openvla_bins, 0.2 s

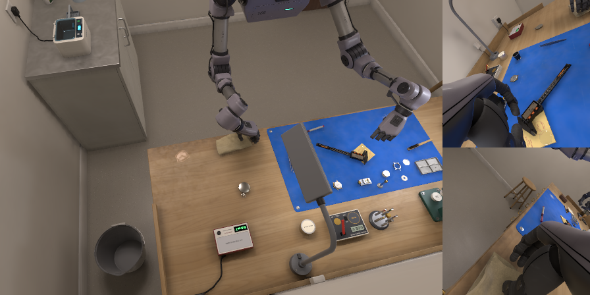R 116 -48 1340, 1 56 83, 94 -29 19, 30, tips 15 24 125, 22 69 125, 5 69 125, -13 69 122, -33 70 109. L 672 -51 1259, -4 49 87, 66 -64 39, 4, tips 15 -33 108, 22 -60 109, 5 -44 74, -11 -40 66, -27 -38 59. Base. Camera 1178, 2 -48 -88

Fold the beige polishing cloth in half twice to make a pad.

128 130 131 128 128 128 80 128 128 128 128 128 128 128 128 128 128 128 128 128 128 128 128 128 128 128 128 128 10 128 128 128 128 128 128 128 128 128 128 128 128 128 128 128 128 128 128
